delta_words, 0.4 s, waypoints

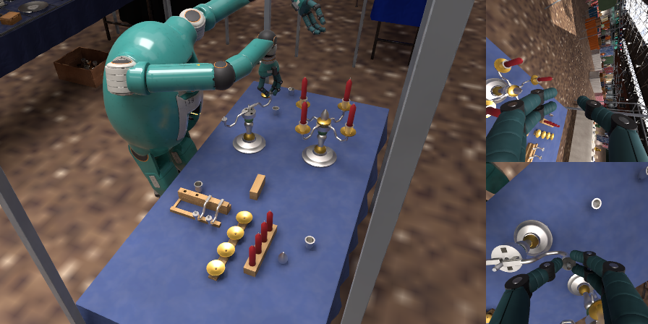R 98 906 1468, 8 100 3, 83 -8 56, 11, tips 0 -14 144, 12 13 146, -12 14 146. L 269 607 1427, 48 42 -77, 1 -88 -47, 30, tips 0 24 145, 12 -23 147, -12 -23 146. Base. Camera 1883, -1 66 75, 100 2 0

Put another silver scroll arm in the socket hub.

R down 2 close 11t500522489i500484493m500482492 L left 1 up 1 ccw 1 open 1t500500500i500500499m500500500 B500500500
